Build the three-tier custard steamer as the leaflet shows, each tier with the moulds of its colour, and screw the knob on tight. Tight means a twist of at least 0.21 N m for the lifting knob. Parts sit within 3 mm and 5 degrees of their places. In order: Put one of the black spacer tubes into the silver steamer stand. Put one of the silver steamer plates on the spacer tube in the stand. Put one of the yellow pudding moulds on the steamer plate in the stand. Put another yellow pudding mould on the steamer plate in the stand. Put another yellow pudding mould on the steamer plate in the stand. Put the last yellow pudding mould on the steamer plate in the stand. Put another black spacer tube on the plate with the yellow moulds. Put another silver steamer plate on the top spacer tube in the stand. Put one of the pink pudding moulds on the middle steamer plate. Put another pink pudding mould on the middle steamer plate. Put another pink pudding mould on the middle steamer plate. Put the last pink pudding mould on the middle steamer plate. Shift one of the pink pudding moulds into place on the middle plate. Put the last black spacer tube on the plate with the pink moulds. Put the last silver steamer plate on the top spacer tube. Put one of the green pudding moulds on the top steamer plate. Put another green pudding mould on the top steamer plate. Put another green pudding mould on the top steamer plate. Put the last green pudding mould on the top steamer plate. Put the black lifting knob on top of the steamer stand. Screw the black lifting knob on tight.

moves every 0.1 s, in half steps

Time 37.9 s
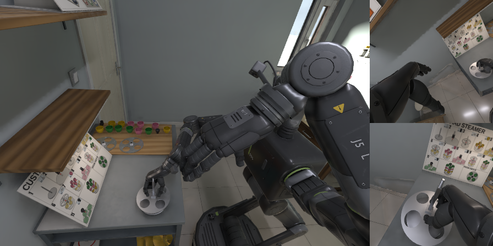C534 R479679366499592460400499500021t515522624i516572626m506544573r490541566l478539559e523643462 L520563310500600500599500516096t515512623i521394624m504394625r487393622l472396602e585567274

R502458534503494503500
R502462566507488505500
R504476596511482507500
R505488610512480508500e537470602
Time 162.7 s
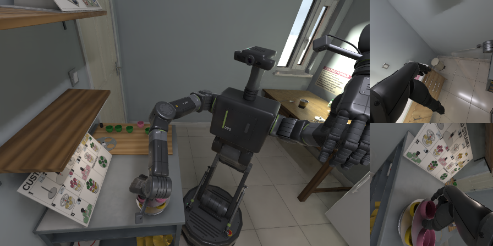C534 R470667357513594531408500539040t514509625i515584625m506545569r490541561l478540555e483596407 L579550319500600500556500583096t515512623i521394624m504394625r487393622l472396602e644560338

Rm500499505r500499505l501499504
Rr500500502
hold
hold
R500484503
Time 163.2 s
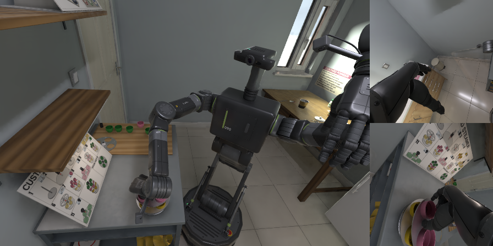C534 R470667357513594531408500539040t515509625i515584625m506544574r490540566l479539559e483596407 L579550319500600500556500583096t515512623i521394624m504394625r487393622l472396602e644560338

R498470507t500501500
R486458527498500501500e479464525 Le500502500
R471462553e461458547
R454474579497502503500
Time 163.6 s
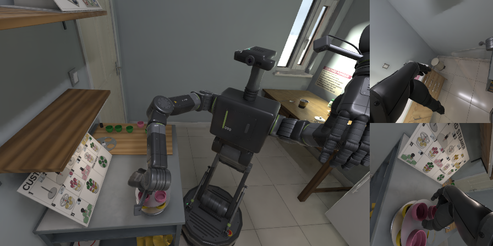C534 R467660361513594531408500539039t515509625i515584625m506544574r490540566l479539559e479590412 L579550318500600500556500583096t515512623i521394624m504394625r487393622l472396602e644560338

R444488596494504502500
R440498604494504502500
R442500602496502501500
R446498601495504504500e455484599
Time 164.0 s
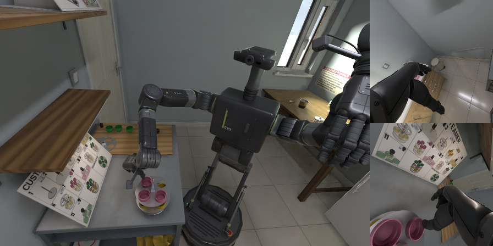C534 R456659380512596527409500541039t515509625i515584625m506544574r490540566l479539559e466586431 L579550319500600500556500583096t515512623i521394624m504394625r487393622l472396602e644560338

R450498603495504504500e462486601
R456500607494504502500e467490608
R460502608494504502500
R467504610493504504500
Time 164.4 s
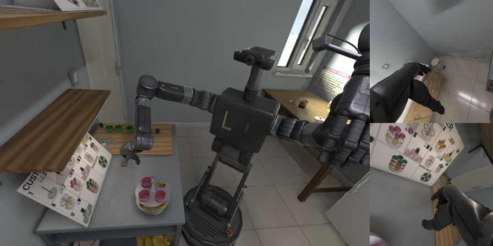C534 R446660401510597522410500543039t515509625i515584625m506544574r490540566l479539559e459584453 L579550319500600500556500583096t515512623i521394624m504394625r487393622l472396602e644560338

R472506614494504505500
R479508613494504505500
R485508614495506504500e502538628
R489508615495506504500e511554633
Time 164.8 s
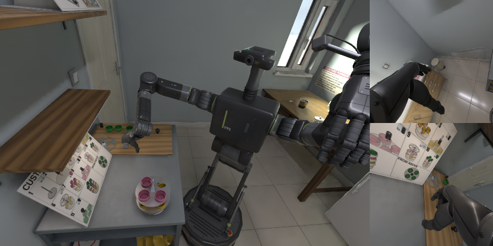C534 R441662424508598517411499546039t515509625i515584625m506544574r490540566l479539559e457589479 L579550319500600500556500583096t515512623i521394624m504394625r487393622l472396602e644560338

R491510614494504505500e524566636
R492510616494504505500e540568636
R490510617493506504500e554566632
R489508615493506504500e568566626
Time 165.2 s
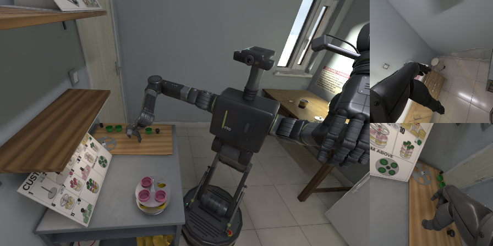C534 R439664447506599512413499549039t515509625i515584625m506544574r490540566l479539559e465603506 L579550319500600500556500583096t515512623i521394624m504394625r487393622l472396602e644560338

R491510614494504505500e578552617
R492512613495504504500
R491508614495504504500
R491508614494504505500
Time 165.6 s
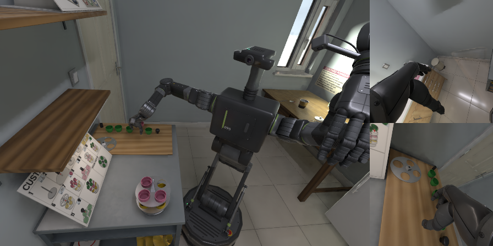C534 R436666470504600507414500552039t515509625i515584625m506544574r490540566l479539559e482612528 L579550319500600500556500583096t515512623i521394624m504394625r487393622l472396602e644560338

R491510614494504505500
R489510613495504504500
R488510611495504504500e595516549
R490510610495504504500e593516540
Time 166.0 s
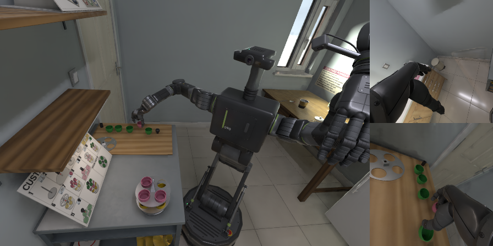C534 R434669493502600503416500554039t515509625i515584625m506544574r490540566l479539559e502616541 L579550320500600500556500583096t515512623i521394624m504394625r487393622l472396602e644560338

R490510607e586516532
R491512596497502503500
R493516576
R497518544500502503500
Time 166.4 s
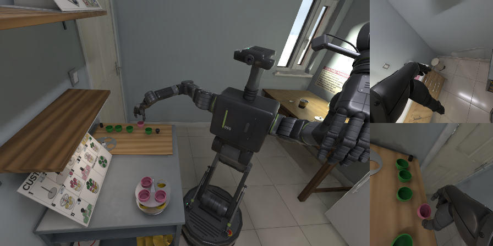C534 R432672513500600500417500555039t515509625i515584625m506544574r490540566l479539559e516618546 L579550320500600499556500583096t515512623i521394624m504394625r487393622l472396602e644560338

R499518514
R500512500
R499502496500500500500
R500498497
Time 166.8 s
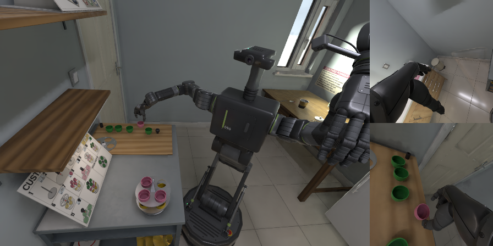C534 R432675515500600500417500555039t515509625i515584625m506544574r490540566l479539559e518619546 L579550319500600500556500583096t515512623i521394624m504394625r487393622l472396602e644560338

hold
hold
hold
hold
R502498493
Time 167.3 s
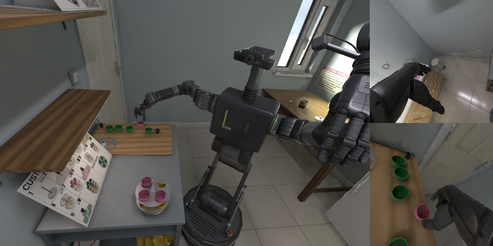C534 R432675515500600500417500555039t515509625i515584625m506544574r490540566l479539559e518619546 L579550320500600499556500583096t515512623i521394624m504394625r487393622l472396602e644560338

R501498492
hold
hold
hold
R500508497
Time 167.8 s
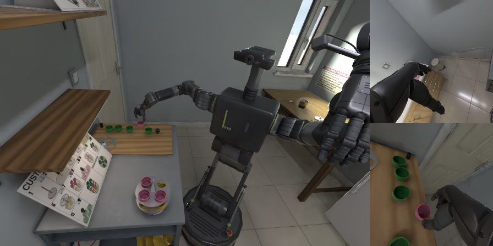C534 R432675514500600500417500555039t515509625i515584625m506544574r490540566l479539559e517619546 L579550320500600500556500583096t515512623i521394624m504394625r487393622l472396602e644560338

R500522497
R500536497
R500542497t500501500i500497500
R500534497t500504500i500495500
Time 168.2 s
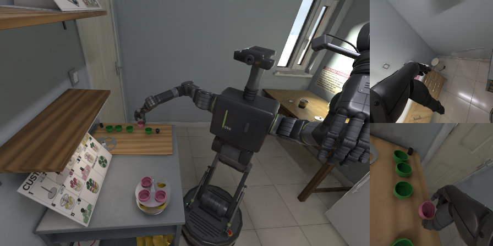C534 R432682514500600500417500555038t515510625i515582625m506544574r490540566l479539559e517620546 L579550320500600499556500583096t515512623i521394624m504394625r487393622l472396602e644560338

R500522497
R500508497500502500500i500495500
Rt500503500i500495500
Rt500503500i500495500
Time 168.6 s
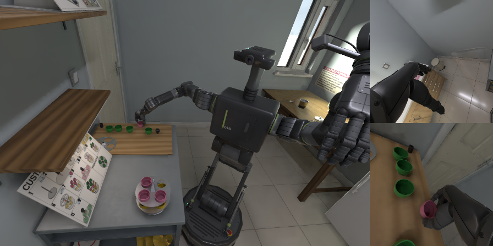C534 R432684514500600500417500556031t514513625i515576625m506544574r490540566l479539559e516621545 L579550320500600499556500583096t515512623i521394624m504394625r487393622l472396602e644560338

Rt500504500i500495500
R500498497t501503500i501497500
R500490497t501507499i501493499m500500498r500500498l500500498e503504500
R500476497t501510498i501490498m500500497r500500497e507502502
R505456488t500510499m500500497l501500497
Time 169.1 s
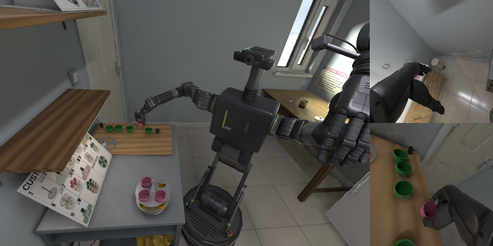C534 R432682514500600500417500556030t515514624i515575625m506544572r490540563l479539557e516621545 L579550320500600500556500583096t515512623i521394624m504394625r487393622l472396602e644560338

R511438473t500511499i501489498m500500497r500500497
R521438447m500500497r500500497l501501498
R531456418m500500497l500500498
R538476399m500500497r500500497l500500498e453500484
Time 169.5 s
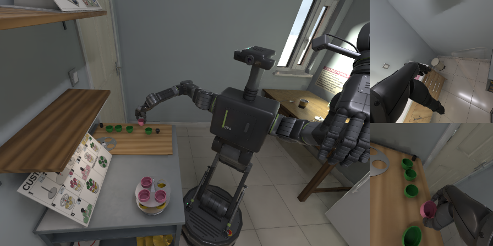C534 R436672502500600500417500556029t515514624i515575625m506544568r490540560l479539555e514618545 L579550320500600499556500583096t515512623i521394624m504394625r487393622l472396602e644560338

R542486390502498499500e444508479
R542486390m500500497r500501497l500501498
R542486390
R543486392e407474457
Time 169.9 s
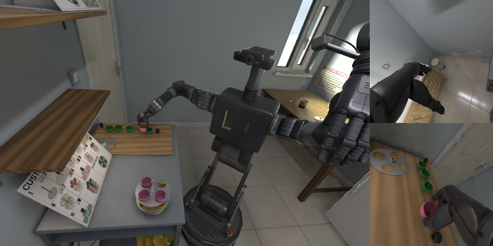C534 R445669481499600501417499556029t515514624i515575625m507544565r490541558l479540553e501618540 L579550320500600499556500583096t515512623i521394624m504394625r487393622l472396602e644560338

R542484390m500501498r500501498l500501499e396460443
R542484390e390450430
R542486390
R543488392499498498500r499501499l500501499
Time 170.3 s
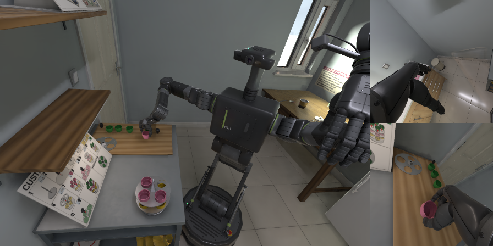C534 R452667462500600501417499555030t515514624i515575625m506545563r490542556l478541552e479610526 L579550320500600499556500583096t515512623i521394624m504394625r487393622l472396602e644560338

R543486392
R543486392
R543486392
R543486392
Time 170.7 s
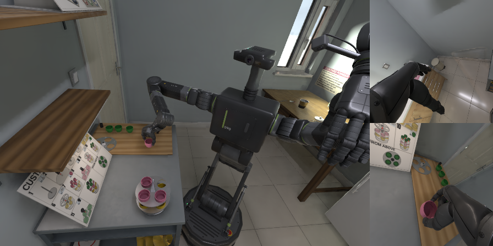C534 R462664438499600500416499555030t515514624i515575625m507545563r490543556l478542551e462602500 L579550319500600499556500583096t515512623i521394624m504394625r487393622l472396602e644560338

R543486392e460460354
R543484395e475460357
R543484395
R543484395e501468367
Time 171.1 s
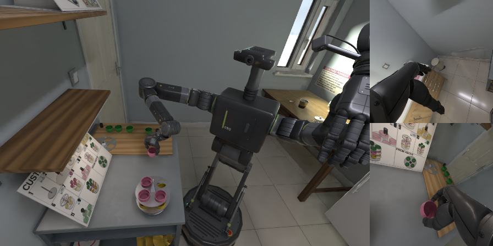C534 R469662419499600500416499555030t515514624i515575625m506545563r490543556l478542551e456595471 L579550319500600500556500583096t515512623i521394624m504394625r487393622l472396602e644560338

R544486393500498497500e514456369
R543484395e526454375
R542486398500498500500e537452381
R544484396e542460390
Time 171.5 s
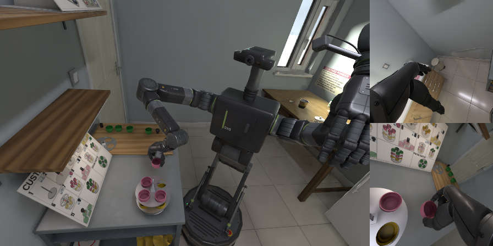C534 R478659398500600501416500554030t515514624i515575625m506545563r490543556l478542551e461586445 L579550319500600500556500583096t515512623i521394624m504394625r487393622l472396602e644560338

R543486395e551466393
R540488404e551474408
R533496418e547488422
R524504444e534500446
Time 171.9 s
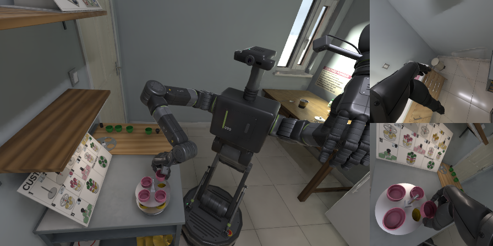C534 R486658378500600501416499554030t515514624i515575625m506545563r490543556l478542551e471581426 L579550319500600500556500583096t515512623i521394624m504394625r487393622l472396602e644560338

R511512473
R503512495
hold
hold
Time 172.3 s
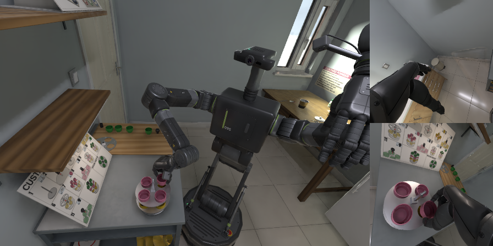C534 R487660374500600501416500554030t515514624i515575625m507545563r490543556l478542551e473582422 L579550319500600500556500583096t515512623i521394624m504394625r487393622l472396602e644560338

hold
R498498501
R498500501
R498508504
R497516505
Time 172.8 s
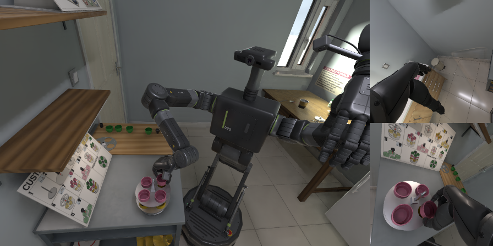C534 R487661375500600501416500554030t515514624i515575625m506545563r490543556l478542551e473582422 L579550319500600500556500583096t515512623i521394624m504394625r487393622l472396602e644560338

R497524505
R497528503
R500524503
R500514503t501509499i501492499
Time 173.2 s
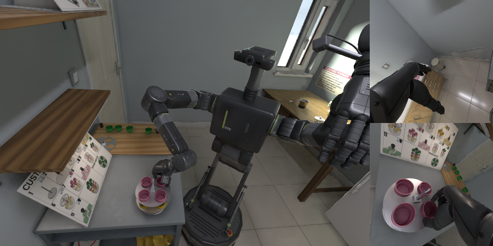C534 R487666375500600501416500554030t515514624i515575625m507545563r490543556l478542551e473585421 L579550319500600500556500583096t515512623i521394624m504394625r487393622l472396602e644560338

R500506503t500503500i500497500
Rt500499500i500501500
Rt500498500i500501500
Rt500498500i500502500
Rt500498500i500502500
Rt500495500i500507500m500500502r500499502l500499501
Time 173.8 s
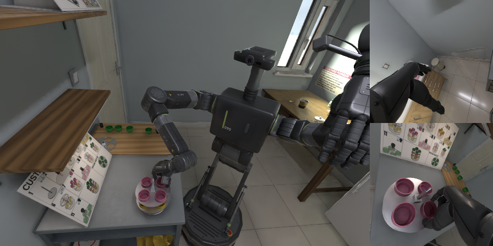C534 R486667375500600501416500554034t515512624i515577625m506545563r490543556l478542551e472586421 L579550319500600500556500583096t515512623i521394624m504394625r487393622l472396602e644560338

Rt500496500i500507500m500499506r501497503
Rt500498500m500500506r500498506l501498505
Rm500500506r500499504l501499503
Rm500500505r500500503l501499506
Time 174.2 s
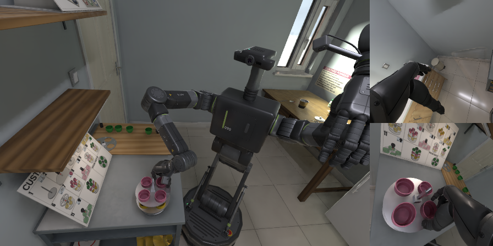C534 R486667375500600501416500554040t515508624i515584625m506544570r490540561l478540555e472586421 L579550319500600500556500583096t515512623i521394624m504394625r487393622l472396602e644560338

Rt500501500m500499504r500501504
Rr500500504l500499504
Rm500500502l500500502
Rr500500502
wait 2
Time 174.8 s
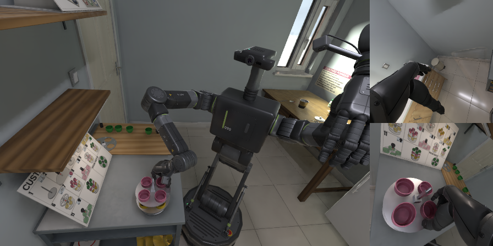C534 R486667375500600501416500554039t515509624i515584625m506544575r490540566l478539560e472586421 L579550319500600500556500583096t515512623i521394624m504394625r487393622l472396602e644560338

hold
R499498506
R501498507
hold
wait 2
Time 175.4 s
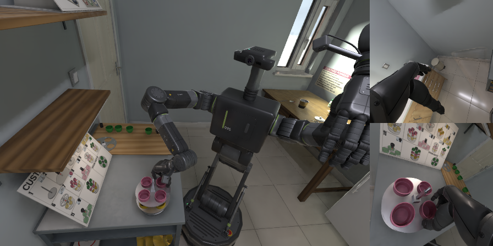C534 R487667375500600500416500554039t515509624i515584625m506544575r490540566l478539560e472586422 L579550319500600500556500583096t515512623i521394624m504394625r487393622l472396602e644560338

R500486503
R498472501
R493448495505498496500
R486432486512496493500
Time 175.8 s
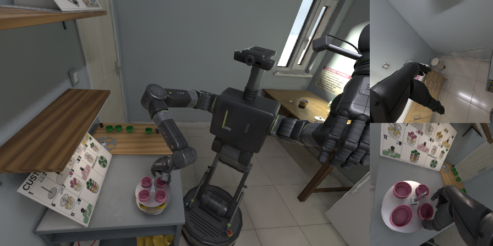C534 R486660375502600503415500553039t515509624i515584625m506544575r490540566l478539560e472584423 L579550319500600500556500583096t515512623i521394624m504394625r487393622l472396602e644560338

R467436463521494488500
R450456443526492484500
R437482430528492484500e539516444
R436500429528492484500e549534431
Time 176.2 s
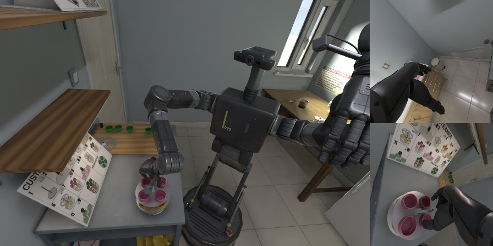C534 R476653364512597521413500549039t515509624i515584625m506544575r490540566l478539560e477583417 L579550319500600500556500583096t515512623i521394624m504394625r487393622l472396602e644560338

R449522444521494488500e546544436
R466538466514496491500
R484540487
R494526499
